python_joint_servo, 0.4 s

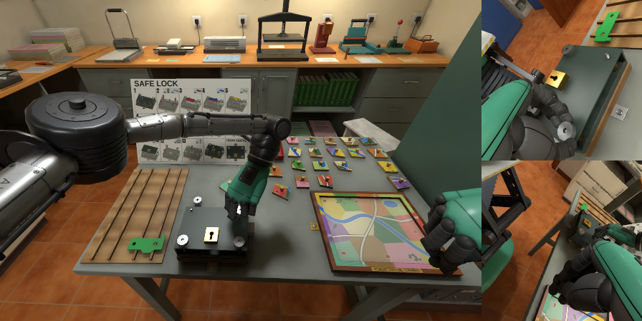R joints -2 63 28 133 111 -98 -50, 295 -262 1002, 0 0 -100, -3 100 0, 0, tips 15 58 119, 22 45 123, 5 40 120, -10 42 57, -21 42 52. L joints 98 9 -107 68 115 -107 -151, 446 49 877, 0 0 -100, 87 -50 0, 19, tips 15 -28 124, 24 -62 126, 6 -63 126, -10 -40 66, -21 -39 60. Torso joints 245. Base. Head 6 34. Camera 142 10 1306, 75 9 -65, 11 -99 -1
right.servo_j([-0.043, 1.094, 0.484, 2.313, 1.945, -1.716, -0.870])
right.gripper.move(0.000)
right.move_thumb(0.015, 0.058, 0.119)
right.move_index(0.022, 0.045, 0.123)
right.move_middle(0.005, 0.040, 0.120)
right.move_ring(-0.010, 0.042, 0.057)
right.move_little(-0.021, 0.042, 0.052)
left.servo_j([1.703, 0.154, -1.874, 1.189, 2.001, -1.869, -2.641])
left.gripper.move(0.019)
left.move_thumb(0.015, -0.028, 0.124)
left.move_index(0.024, -0.062, 0.126)
left.move_middle(0.006, -0.063, 0.126)
left.move_ring(-0.010, -0.040, 0.066)
left.move_little(-0.021, -0.039, 0.060)
torso.move(0.245)
base.move(0.000, 0.000, 0.000)
head.move(0.110, 0.591)

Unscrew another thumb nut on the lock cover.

right.servo_j([-0.044, 1.093, 0.485, 2.314, 1.945, -1.717, -0.870])
right.move_thumb(0.017, 0.065, 0.115)
right.move_index(0.021, 0.040, 0.121)
right.move_middle(0.005, 0.041, 0.120)
right.move_little(-0.022, 0.041, 0.052)
left.gripper.move(0.002)
left.move_thumb(0.016, -0.039, 0.122)
left.move_index(0.023, -0.056, 0.124)
left.move_middle(0.006, -0.058, 0.124)
left.move_ring(-0.010, -0.040, 0.063)
left.move_little(-0.021, -0.039, 0.057)
